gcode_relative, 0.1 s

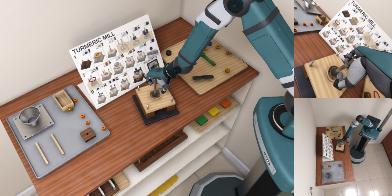R 470 -320 115, 3 3 -100, 73 -69 0, 23, tips 17 20 106, 17 73 107, 6 43 73. Base. Camera 516 454 1029, -1 -62 -78, -100 3 -1

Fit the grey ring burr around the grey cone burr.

G91 G1 X0.0 Y0.0 Z2.0 A0.0 B0.0 C0.0 S22.7
